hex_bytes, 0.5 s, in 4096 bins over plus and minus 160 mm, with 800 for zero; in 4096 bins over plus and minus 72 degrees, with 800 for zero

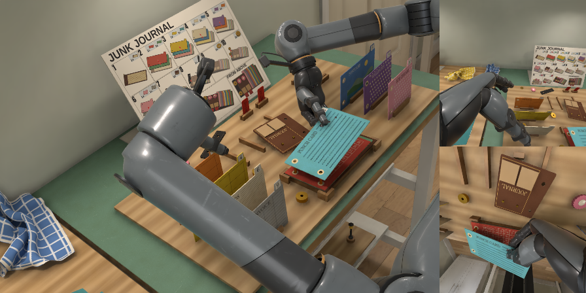R 140 689 942, 31 15 -94, 3 99 17, 0, tips 17 42 123, 24 54 125, 6 53 124, -13 51 120. L -122 494 649, 34 79 51, 90 -12 -41, 96, tips 17 13 122, 29 -106 123, 6 -107 125, -18 -107 121. Base. Camera 1581, -9 61 79, 99 14 0

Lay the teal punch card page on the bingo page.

80586A817800800800FFF800800800800800800800800800800800800800800800800800800000800800800800800800800800800800800800800800800
